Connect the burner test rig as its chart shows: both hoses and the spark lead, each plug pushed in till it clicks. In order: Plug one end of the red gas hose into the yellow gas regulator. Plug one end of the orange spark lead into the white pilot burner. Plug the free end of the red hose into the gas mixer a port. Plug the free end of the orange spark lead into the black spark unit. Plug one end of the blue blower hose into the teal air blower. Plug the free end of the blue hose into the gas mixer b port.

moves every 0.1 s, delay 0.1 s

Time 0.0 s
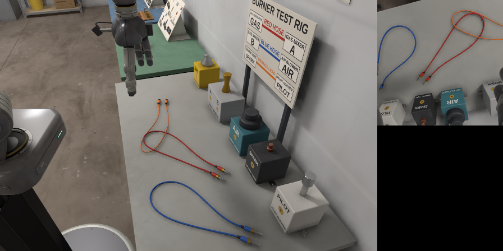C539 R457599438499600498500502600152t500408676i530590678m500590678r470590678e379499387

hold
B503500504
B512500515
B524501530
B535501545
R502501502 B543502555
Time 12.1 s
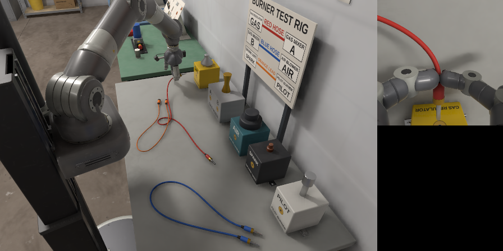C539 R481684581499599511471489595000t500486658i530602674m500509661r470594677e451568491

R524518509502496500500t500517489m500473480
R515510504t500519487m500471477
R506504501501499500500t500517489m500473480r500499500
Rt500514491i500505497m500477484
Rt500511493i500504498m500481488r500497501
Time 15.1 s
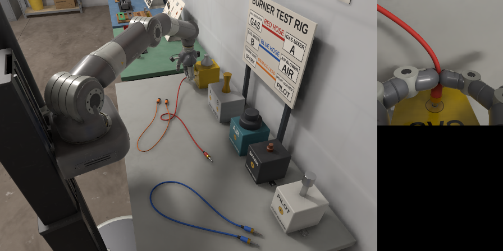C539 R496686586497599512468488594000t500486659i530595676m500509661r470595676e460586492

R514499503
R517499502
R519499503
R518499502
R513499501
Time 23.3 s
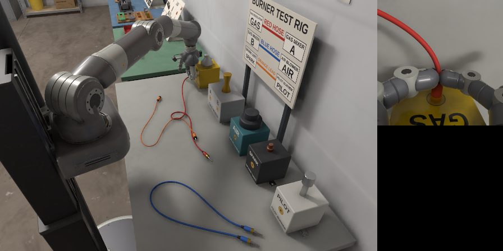C539 R499686587497599512468488594000t500486659i530595676m500509661r470595676e462589491

hold
hold
hold
hold
hold
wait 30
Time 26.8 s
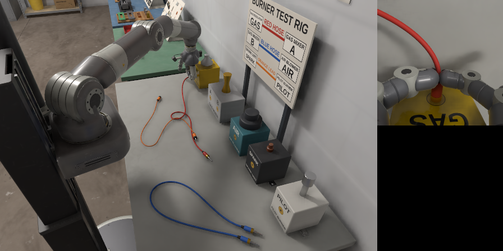C539 R499686587497599512468488594000t500486659i530595676m500509661r470595676e462589491

hold
hold
hold
hold
hold
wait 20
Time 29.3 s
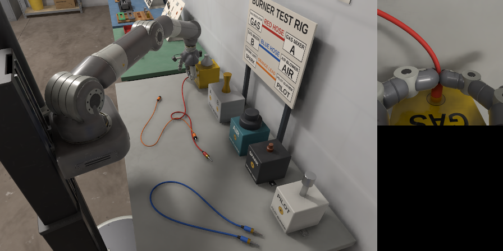C539 R499686587497599512468488594000t500486659i530595676m500509661r470595676e462589491

hold
hold
hold
hold
hold
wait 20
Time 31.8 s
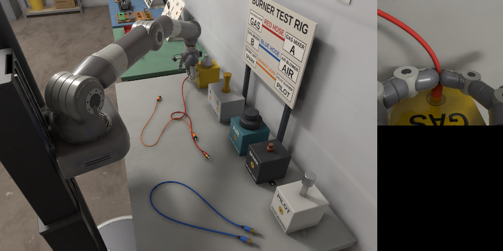C539 R499686587497599512468488594000t500486659i530595676m500509661r470595676e462589491

hold
hold
hold
hold
hold
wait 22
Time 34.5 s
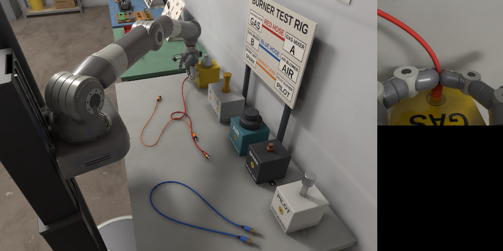C539 R499686587497599512468488594000t500486659i530595676m500509661r470595676e462589491

hold
hold
hold
hold
hold
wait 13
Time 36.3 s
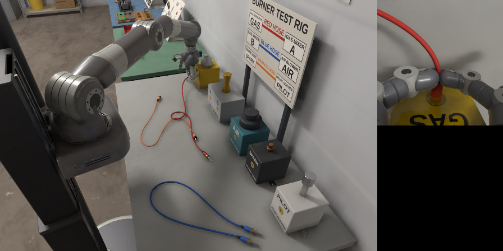C539 R499686587497599512468488594000t500486659i530595676m500509661r470595676e462589491

hold
hold
hold
hold
hold
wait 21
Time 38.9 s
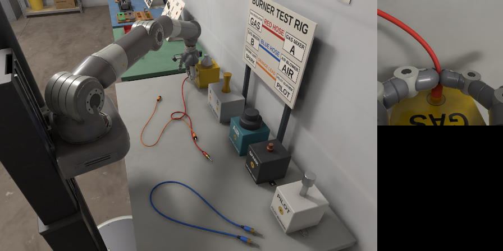C539 R499686587498599512468488594000t500486659i530595676m500509661r470595676e462589491

hold
hold
hold
hold
hold
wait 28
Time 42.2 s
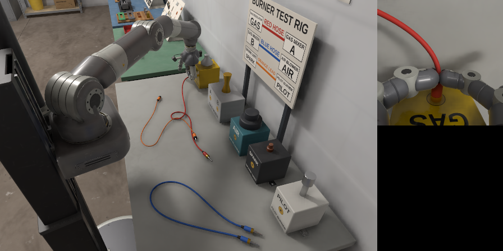C539 R499686587498599512468488594000t500486659i530595676m500509661r470595676e462589491

hold
hold
hold
hold
hold
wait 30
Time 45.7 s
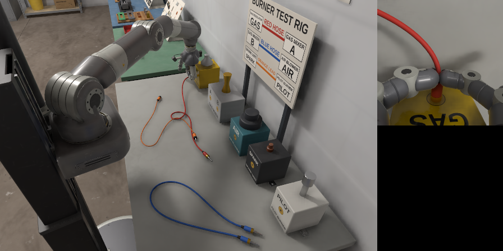C539 R499686587498599512468488594000t500486659i530595676m500509661r470595676e462589491

hold
hold
hold
hold
hold
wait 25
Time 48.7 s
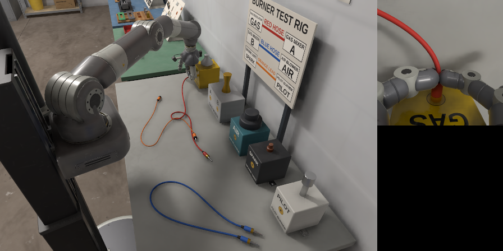C539 R499686587498599512468488594000t500486659i530595676m500509661r470595676e462589491

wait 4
R504499500t500521485
Rt500516488i500505497m500476481r500505497
R503498499t500503496i500517491m500493492r500516491
R501497499t500492498i500521488m500509498r500522486
R498494499t500490499i500519487m500513499r500520487
R494491498t500489500i500511491m500514500r500515489
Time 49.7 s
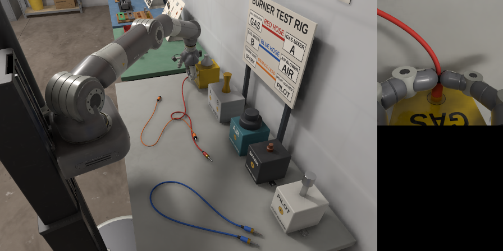C539 R499684587498599513468488594010t500481657i530615665m500515659r470615664e461586491

R487487496t500493500i500509492m500508501r500509493
R482483493t500498500i500507494m500502500r500505496
R480480484500497500500
R480479475499495500500r500501499e487449489
R485484464499492500500e491450485
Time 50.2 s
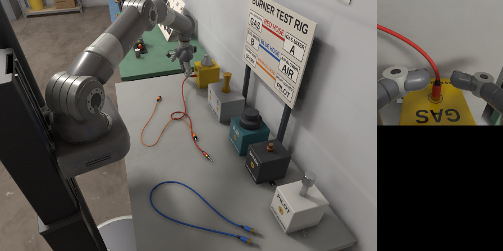C539 R490675580498599513464487592023t500476658i530624657m500522660r470625657e456564488

R491492456499489500500
R493498451499487500500r500502498
R493500451498486500500
R491501451498487500500
R491502452498487500500
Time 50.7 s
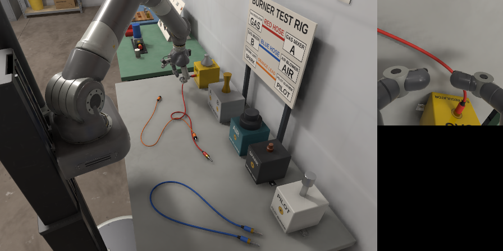C539 R484673554496599511443489581023t500476658i530624657m500522660r470622659e457541475

R491501452498487501500
R491500452499487500500
R490500452499487500500
R490500451498487500500
R491500451498487500500
